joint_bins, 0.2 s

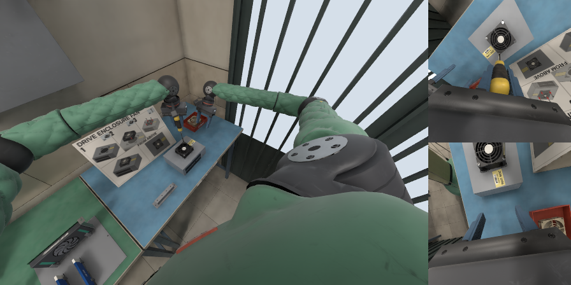R joints 38 64 -46 105 93 -82 -76, 680 -401 164, -11 41 -91, 96 28 1, 66. L joints 80 6 -89 93 80 -89 -128, 673 -248 254, 0 -1 -100, 58 81 -1, 29. Torso joints 875. Base. Head -38 50. Camera 125 -55 769, 50 -39 -77, -62 -79 0

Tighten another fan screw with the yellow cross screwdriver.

128 128 128 128 128 128 128 153 129 128 129 129 129 127 129 0 128 128 128 128 128 128
